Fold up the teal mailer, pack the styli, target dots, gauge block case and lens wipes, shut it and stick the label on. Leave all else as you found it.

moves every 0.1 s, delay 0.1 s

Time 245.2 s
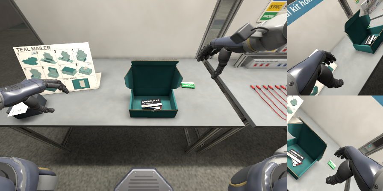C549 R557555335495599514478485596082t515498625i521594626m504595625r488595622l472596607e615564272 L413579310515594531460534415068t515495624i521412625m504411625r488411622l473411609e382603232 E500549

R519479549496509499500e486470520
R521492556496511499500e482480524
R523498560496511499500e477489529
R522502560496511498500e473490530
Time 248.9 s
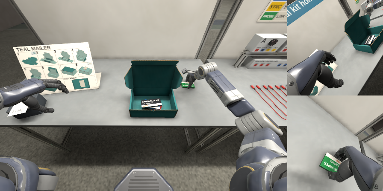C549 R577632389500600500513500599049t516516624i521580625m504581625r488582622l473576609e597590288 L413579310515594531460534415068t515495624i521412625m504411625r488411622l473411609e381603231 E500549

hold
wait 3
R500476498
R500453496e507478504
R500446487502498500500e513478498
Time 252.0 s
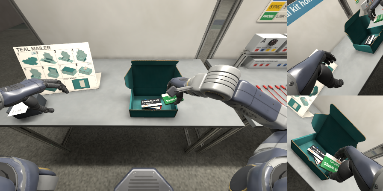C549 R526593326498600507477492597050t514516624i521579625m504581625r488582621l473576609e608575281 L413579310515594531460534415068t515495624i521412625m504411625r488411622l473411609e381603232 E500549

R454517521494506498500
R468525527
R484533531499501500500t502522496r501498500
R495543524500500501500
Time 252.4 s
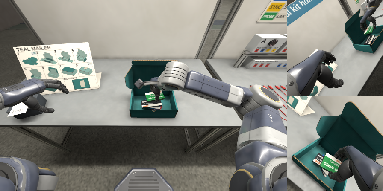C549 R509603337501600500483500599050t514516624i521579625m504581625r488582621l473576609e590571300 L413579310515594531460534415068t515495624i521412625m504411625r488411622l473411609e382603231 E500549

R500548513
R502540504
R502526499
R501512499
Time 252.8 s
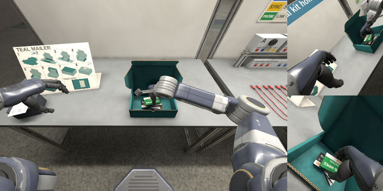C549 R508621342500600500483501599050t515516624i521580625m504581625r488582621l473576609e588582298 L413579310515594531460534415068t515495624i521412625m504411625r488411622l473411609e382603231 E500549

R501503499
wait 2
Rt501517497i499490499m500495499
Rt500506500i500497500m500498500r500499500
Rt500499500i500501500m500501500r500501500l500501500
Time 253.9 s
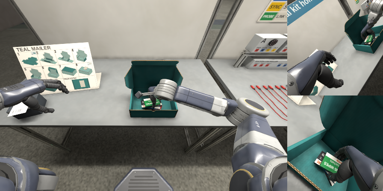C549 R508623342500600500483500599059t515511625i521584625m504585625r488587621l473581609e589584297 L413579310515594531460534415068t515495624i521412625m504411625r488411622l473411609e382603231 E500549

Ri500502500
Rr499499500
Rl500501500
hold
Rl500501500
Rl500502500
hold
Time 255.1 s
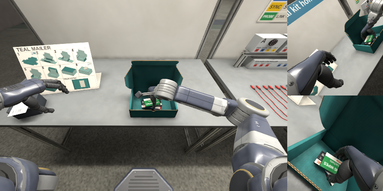C549 R508623342500600500483500599068t515506625i521588625m504588625r487588621l473589609e589584297 L413579310515594531460534415068t515495624i521412625m504411625r488411622l473411609e382603231 E500549

R501448494e497474511 L534500535491508497500l500503500
R503446483e500471509 L540500543489509497500t500495500i500505500m500505500r500505500l500502500
R509454472500499500500t500504500i500496500m500496500r500496500l499498500e505478502 L540500543489509496500t500496500i500504500m500505500r500504500l499498499
R524461474503494501500i500495500m500495500r500495500l499497500e525489485 L541500541489509496500t500496500i500502500m500501500l499500498
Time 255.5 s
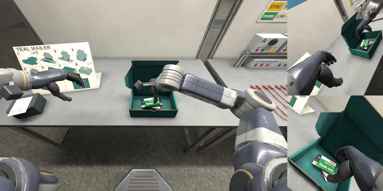C549 R509603337500600500483500599067t515506625i521587625m504588625r487588621l473589609e589576300 L427579324522596515452524416058t515490624i521417625m504417625r488417622l474417611e377595246 E500549

R540468483506488503500t500504500i500495500m500495500r500495500l499498500e542501465 L541500540489509496500t501482498i500509499m500504499
R552473493507484504500t500504500i500496500m500495500r500496500l499501499 L542500541490509496500t500496500i500503500m500502500
R558475499507482504500t500504500l499503498 L542500542490509495500t499503500i500499500m500501500
R560476501508481504500t500505500i500497500m500499500l499500498 L541501543490509495500e526480552
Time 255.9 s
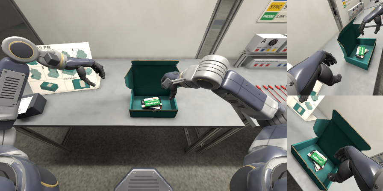C549 R526590332495599509465490593056t515511625i521581625m504581625r487582621l473582611e604576287 L445580342529596495441513420043t516480624i521423625m504421625r488419622l473417609e379585271 E500549

R558476503508481504500t500515498i500491499m500496499 L540501542489510496500t500504500
R553478507507482504500t500504500i500498500m500498500l500501498 L539501542489509496500
R544482514503484505500t500496500i500503500m500500501l500501499 L537501539491508496500
R524491530492488507500m500502501e496491517 L524501524495505497500
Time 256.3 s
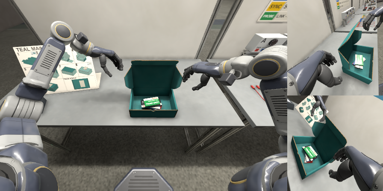C549 R550580335485597517442477579043t515520624i521576625m504578625r487581621l473583609e613586264 L462580360532591474431504428051t515486624i521420625m504420625r488419622l473417609e393576294 E500549

R504499544482492509500m500501500e489477541
R493503547479494509500t500499500e482474549
R492504543480496507500
R493505540482497507500
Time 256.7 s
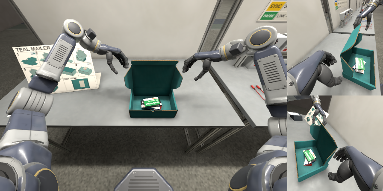C549 R552580352471595489435488575052t515514624i521580625m504580625r487581621l473582609e609579277 L466581363533590470429503430051t515486624i521420625m504420625r488419622l473417609e400573300 E500549

R495504532486498506500 L500499499500500500500
R498502515493499503500
hold
hold
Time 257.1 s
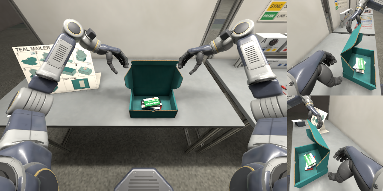C549 R550581362465589472433497574052t515514624i521580625m504580625r487581621l473582609e600572291 L466581363533590470429503430051t515486624i521420625m504420625r488419622l473417609e400573299 E500549

hold
R500499500
hold
L499500500
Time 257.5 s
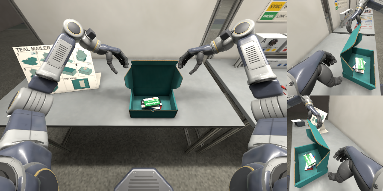C549 R550581362465590472433497574052t515514624i521580625m504580625r487581621l473582609e600572291 L466581363533590470429503430051t515486624i521420625m504420625r488419622l473417609e400573300 E500549

hold
hold
R488503497 L511502497
R477506496499499500500 L522506496499500500500
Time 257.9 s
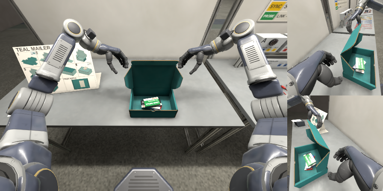C549 R550581362465590473433497574052t515514624i521580625m504580625r487581621l473582609e600572291 L466581364533590471429503430051t515486624i521420625m504420625r488419622l473417609e400573300 E500549

R473507496 L526507496
R475506497499499500500e494503505 L523506496499500500500e508500505
R484504497 L514504496
R494501497500501500500t500501500r500498500l500498500 L505501497500499500500r500503500l500502500
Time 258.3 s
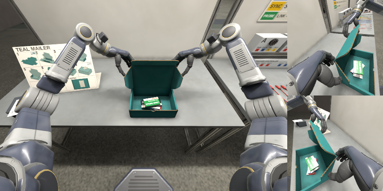C549 R539584361466589470432498573052t515514624i521580625m504580625r487581621l473582609e597575293 L477584362533589469428502430051t515486624i521420625m504420625r488419622l473417609e404574302 E500549

R498499495501507500500t500507500i500497500m500498500 L502500496501493500500t500494500i500503500m500501500
R497499493501513501500t500503500m500497500r500497500l500496500 L502500493502487499500t500497500m500503500r500503500l500504500
R496500491502515501500t501510499i500495500r500497500 L503499491502485499500t500491499i500504500r500502500
R496500491502515501500t502526494i500486498m500493498r500494500l500495500 L503499491501484499500t502480496i500510499m500506499r500504500l500504500
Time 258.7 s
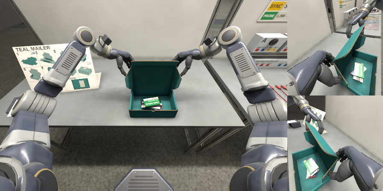C549 R537584359462589476442497581046t515517624i521578625m504578625r487578621l473579609e600577290 L478584360537589475438503421046t515483624i521423625m504422625r488422622l473420609e401576299 E500549

R496500491503513501500t504540486i500479495m500489497 L504500491502484499500t503467490i500517496m500509498
R496501490504511501500t504530489i500483496m500492498r500497500e510509484 L503501491503486499500t504466488i500519496m500511498r500506500l500505500
R497502486508507501500t503514496i499487497m500492499r500496500l500496500e510512481 L502502487507492499500t503484495i500510498m500505499
R498504483512502501500t501500502i500491499m500496501r500492500l500492500 L502503483512497499500t502497500m500504500r500509500l500509500
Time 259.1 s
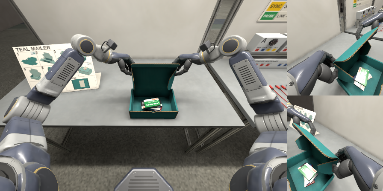C549 R536585356457590489459491591011t516542619i521568624m504568623r487573622l473575609e604582283 L479585358542590487457508410008t514457618i521434624m504433623r488428622l473425609e396579295 E500549

R499507483513499502500t499494503i500494500m500498501r500492500l500492500 L501506482513500498500t502505503i499506499m500502501r500508500l500508500e488519481
R499510484512498503500t499492503i500497500m500501501r500494500l500494500 L500510484512502496500t502507503i500503500m500501501e490524478
R500512486511498504500t499496502i500497500m500500501r500495500l500495500 L500512486512503495500t501507503i500500501m500499501
R500512487511497505500t501498501i500499500m500500501 L501512485512503495500t501505502i500498501m500500501r500502500l500502500
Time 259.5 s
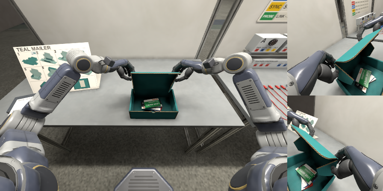C549 R536587351454588507459472587017t514534623i521565624m504565624r487564622l473566609e607592273 L479587352547588505458527413012t514463621i521437624m504434624r488436622l473434609e391587287 E500549

R500512486511497505500t501499501i500500501m500500501 L501512485512503495500t501504502i500498501m500499501
R500513485512497504500t501499500i500501500 L500513485512503495500t502504501
R500513486512497504500t501498500m500501500 L500513485512503496500t502503501
R500512488512497504500 L500512487512503496500t502503501
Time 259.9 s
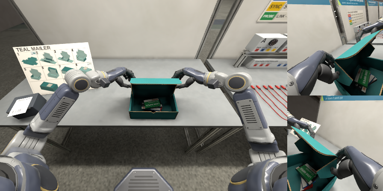C549 R536592345447582520459454579020t514531624i521567625m504565625r487562622l473563609e603607261 L479592346554582519458545422020t514468623i521434625m504434625r488438622l473435609e390601274 E500549

R499508493 L500508493508502497500i500499500
R499503498502499501500t501499500
Lt501502500
Li500501500m500499500
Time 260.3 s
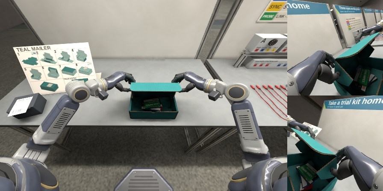C549 R536594344444578526459446574023t514529624i521567625m504566625r487561622l473563609e597615254 L480594344557578525458554427022t514470624i521432625m504433625r488438622l473435609e392610266 E500549

hold
L500500498l500501500
Rt502500501i500500501
hold
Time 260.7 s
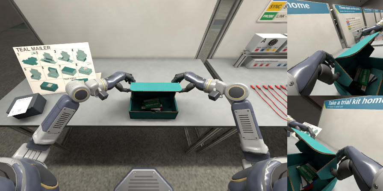C549 R536594343444578526459446574024t514528624i521567625m504566625r487561622l473563609e597615254 L479594344557578525458554427024t514471624i521432625m504433625r488438622l473436609e392610266 E500549

R499502497501500500500 L500501497501500500500
R500506491505498501500t501500500 L500505491505502499500e502508486
R501509486509497502500e483518478 L500509486508503498500e505516474
R501509484510497503500e478520475 L500510484510504497500e509519470
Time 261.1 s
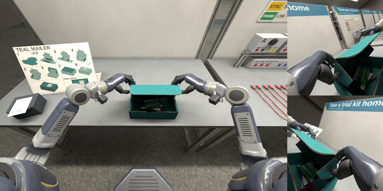C549 R536596341442577528458443570024t514528624i521568626m504566625r487561622l473563609e595617251 L479596342558577528457558431024t514472624i521432625m504432625r488438622l473436609e392611262 E500549

R501510484510497503500e474521478 L500511486511505497500e511519469
R501513488512496502500e471520481 L500513489512505497500e514518470
R500515491513495502500 L499515491512505497500t501501501i500501500l500499500
R501516492513494502500t500501500i500499500 L499516492513505498500t501503501i500498500m500498500r499496500l499496501
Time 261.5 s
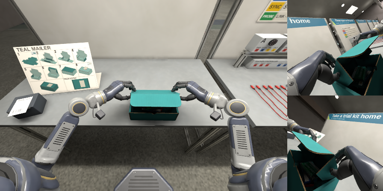C549 R536601336438568538457430557025t514527624i521568626m504566625r487561622l473563609e584626241 L480601337564568536456570445024t514472624i521432626m504432625r488438622l473436609e397620249 E500549

R501514493512495501500t500499500i500501500m500501500r500501500l500501500 L499514493513505499500t501507501i500495500m500495501r499491500l499490501
R500508496507497500500t500497500i500503500m500503500r500503500l500503500 Lt501508500i500494500m500494500r500489500l500488500
Rt500495500i500504500m500504500r500504500l500504500 L500502499502501500500t501507500m500495500r500492500
Rt500494500i500505500m500506500r500507500l500507500 Lt501505500
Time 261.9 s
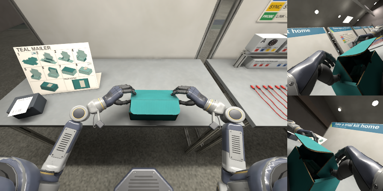C549 R537605334434562543456422544029t514525624i521571626m504568625r487563622l473565609e573631237 L479605335567562541454578457037t515479624i521427626m504427625r487428622l472425610e406626240 E500549

R499500499500500500500t501493500i500505499m500506500r500511500l500511500 Lr500498500
Rt502494500 Lt500501500
Lt500499500
Rt502498500i500499500
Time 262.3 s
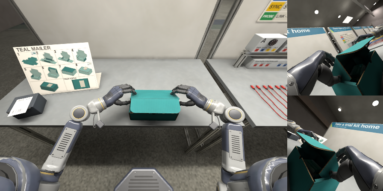C549 R536605334434562543455422544043t514518624i521576625m504574625r487574622l473576609e573631237 L479605335567562541454578457042t515482624i521425626m504425625r487425622l473423609e406626240 E500549

Ri500498500
Rt501503500i500499500 L500499498
Rt501510499i500497500m500498500r500496500l500496500 L501499498i500502499
Rt501517497i500493499m500496499
Rt501518496i500492498
Rt501508499i500494499m500499500 L500500498
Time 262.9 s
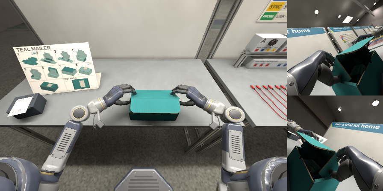C549 R536605334434562543455422544035t515524623i521575625m504572625r487572622l473574609e573631237 L480605335567562541454578457041t515481624i521425625m504425625r487425622l473423609e406626240 E500549

Rt501499501m500499501r500497500l499497500
Rt500496502i500496500r500496500l499496500
R507498498499500500500t500499500i500498500m500499500r500499500l500499500 Lt500499500i500502500
R519494497498500499500t500502499i500501500m500500499r500502500l501502500
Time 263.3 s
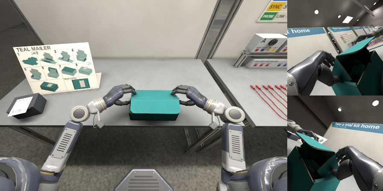C549 R536605334434562543455422544028t515529623i521573625m504570625r487569622l472571609e573631237 L480605335567562541454578457041t515481624i521426625m504425625r487425622l473423609e406626240 E500549

R525489496497500498500t500501499i500502500m500502499r500505500l501505500
R521485495495501497500t500495500i500505500m500505500r500508500l500508500
R510481494491505492500t500483502i500513501m500514501r500514500l500514500e534482503 Li500502501
R497475493485510484500t500474502i500521500m500521501r500517501l500518498e549469508
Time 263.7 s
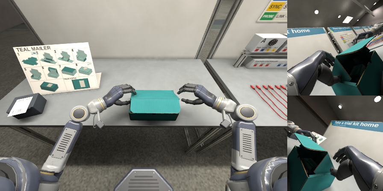C549 R545601333436566540454426548031t515528623i521575625m504572624r487574622l473576609e581628238 L480605335567562541454578457040t515481624i521426625m504425625r487425622l473423609e406626240 E500549

R488472492482513480500t500472501i500520500m500522500r500521500l499518496e557455520
R484472492482514481500t500481500m500515500r500515499e553447537 L500500499
R483473493483514482500e545437551 Li500501499
R482474494484514482500t500497500l500502499e535423560
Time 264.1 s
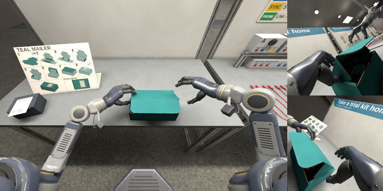C549 R543591330464588529448455572085t515498625i521599625m504597625r487597622l472597606e604610247 L479605335567562541455578457040t515481624i521426626m504425625r487425622l473423609e406626240 E500549

R480475495484514483500t500499500
R473482494485518486500
R463492493487522490500 Li501501500
R454502492491526495500
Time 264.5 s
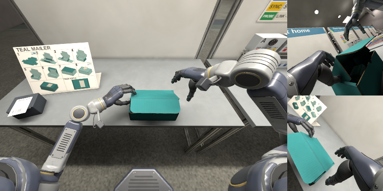C549 R534582327493599511459487590090t515495625i521600625m504599625r487599621l472599605e612575274 L479605335567562541454578457040t515481624i521426625m504425625r487425622l473423609e406626240 E500549

R450510492493528498500e449450558
R458515494496522499500e456455539
R473518495498514500500e470470520
R487520496499507501500e485487508
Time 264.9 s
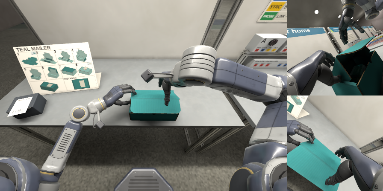C549 R516585324501600501494499600090t515495625i521600625m504599625r487599621l472599605e594552298 L480605335567562541455578457040t515481624i522425625m504425625r487425622l473423609e406626239 E500549

R496521498 Lt500502500i499501500m500498500r500498500l500499500
R500516499 L492496498499500501500t500510500i499491500m500490500r500490500l500490500
L479492496498500502500t500518500i499480499m500482500r500483500l500485499e486491497
L472489498496500503500t500524500i500473499m500477500r500481500l500482496e477485502
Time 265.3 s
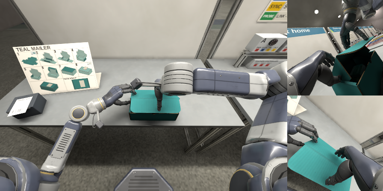C549 R512594323500600500500500600090t515494625i521600625m504599625r487599621l472599605e590550300 L478604335567562541454578457046t515484624i521423626m504422625r487421622l472419609e405626240 E500549

L474488503495501505500t500522498m500478500r500482500l500486494
L481486511491505513500l500490495e462466538
L487483519487509523500i500497499r500492500l499493496e461450565
L492479525485510528500r500495500e474442581
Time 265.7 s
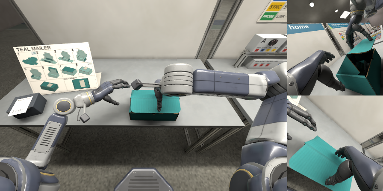C549 R512594323500600500500500600090t515494624i521600625m504599625r487599621l472599605e590550300 L467600337560573533445568452096t515510623i521396625m504395626r487398622l473401605e392616247 E500549

L494478528485510529500l499496498e488433581
L497479529485511529500e500424574
L498480528485511528500e515423566
R501500498t501500500 L505488531488512522500e530440556
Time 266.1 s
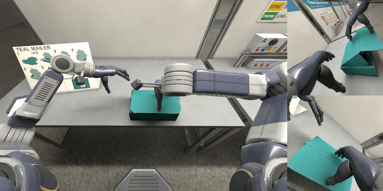C549 R512594323500600500500500600091t515494624i521600625m504599625r487599621l472599605e590550300 L463592347526596505416525452096t515512623i521394624m504393626r487393622l472396603e386586280 E500549

L515500536492513512500e542464548
L526511536495514504500e548483540
L535517532496514500500
L543520521497513500500
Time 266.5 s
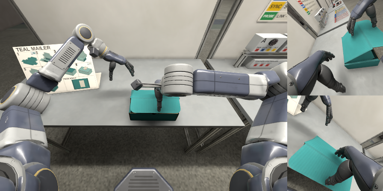C549 R512594323500600500500500600091t516494624i521600625m504599625r487599621l472599605e590550300 L468591362504599488405500469096t515512623i521394624m504393626r487393622l472396602e402568302 E500549

L549521509497512500500
Rt500501500 L551521502497512499500
L549522499497511499500
Rt499501500 L540524498499508500500
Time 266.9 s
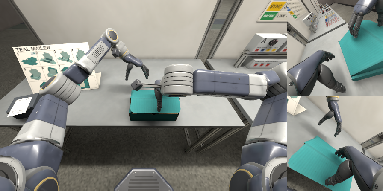C549 R512594323500600500500500600091t516494624i521600625m504599625r487599621l472599605e590550300 L488600367502598481401500489096t515512623i521394624m504393626r487393622l472396602e426568312 E500549

L527526496500503500500e522505502
Rt499500500 L518527495e509510499
L515527494
L514527493
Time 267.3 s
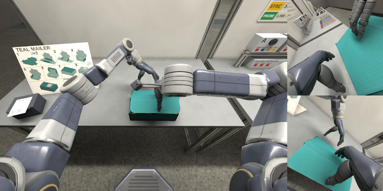C549 R512594323500600500500500600090t515494624i521600625m504599625r487599621l472599605e590550300 L502612366501598479400500496096t515512623i521394624m504393626r487393622l472396602e437570313 E500549

L514526494
L510518495
L504507497
hold
